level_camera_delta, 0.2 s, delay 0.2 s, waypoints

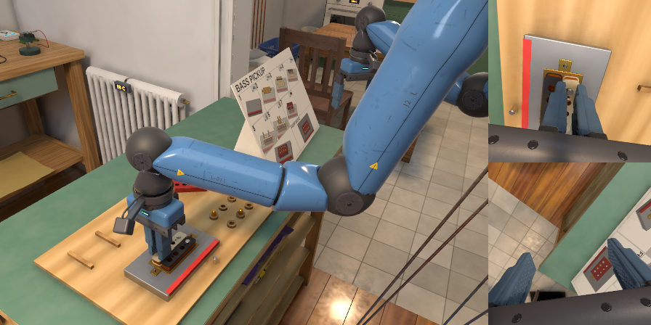R 333 410 985, 0 100 0, -95 0 -30, 94. L -135 534 508, 0 100 0, -85 0 52, 13. Base. Camera 598, 3 54 84, 100 -5 0

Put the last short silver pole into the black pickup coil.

R500500500 L553479504500500500503 B500500500
